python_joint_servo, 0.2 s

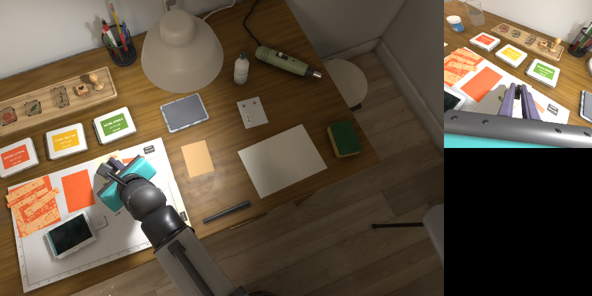R joints -61 78 118 12 -32 164, 416 730 56, 25 69 -68, 94 -35 0, 15. Torso joints 606. Camera 295 370 900, 31 12 -94, 38 -92 1
arm.servo_j([-1.071, 1.354, 0.118, 0.205, -0.550, 2.869])
arm.gripper.move(0.015)
torso.move(0.606)

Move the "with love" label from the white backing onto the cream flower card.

arm.servo_j([-1.077, 1.345, 0.128, 0.188, -0.538, 2.892])
arm.gripper.move(0.013)
